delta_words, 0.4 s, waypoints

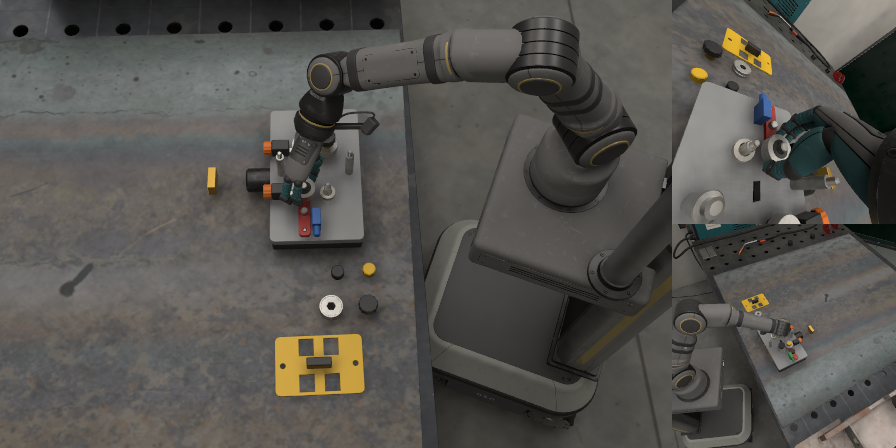R -44 1143 601, 0 100 0, -56 0 -83, 35, tips 13 15 104, 20 62 105, 6 62 106. Base. Camera 1215, 1 91 42, 100 -1 0

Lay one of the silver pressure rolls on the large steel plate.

R up 2 tipaway 0 close 17t501519496i499490498m499490497 B501500500
